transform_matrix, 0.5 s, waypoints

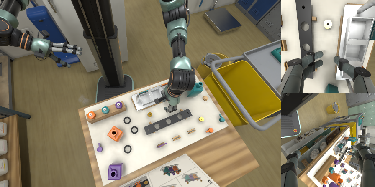R 189 -76 196, -3 76 -65, 1 65 76, 126, tips 0 -75 146, 12 74 147, -12 74 147. L 385 368 93, 4 2 -100, -94 -35 -4, 24, tips 0 22 146, 12 -20 146, -12 -20 146. Base. Camera 573 203 692, -38 6 -92, 4 100 5
right matrix: -0.999 0.010 -0.033 0.189 -0.018 0.654 0.757 -0.076 0.029 0.757 -0.653 0.196; gripper: 0.126; thumb: 0.000 -0.075 0.146; index: 0.012 0.074 0.147; middle: -0.012 0.074 0.147
left matrix: 0.348 -0.937 0.036 0.385 -0.938 -0.347 0.016 0.368 -0.003 -0.039 -0.999 0.093; gripper: 0.024; thumb: 0.000 0.022 0.146; index: 0.012 -0.020 0.146; middle: -0.012 -0.020 0.146
base: 0.000 0.000 0.000

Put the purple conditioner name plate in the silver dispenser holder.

right matrix: -0.999 0.010 -0.033 0.189 -0.019 0.654 0.756 -0.076 0.029 0.757 -0.653 0.196
left matrix: 0.347 -0.938 -0.002 0.579 -0.938 -0.347 0.006 0.336 -0.006 0.000 -1.000 0.085
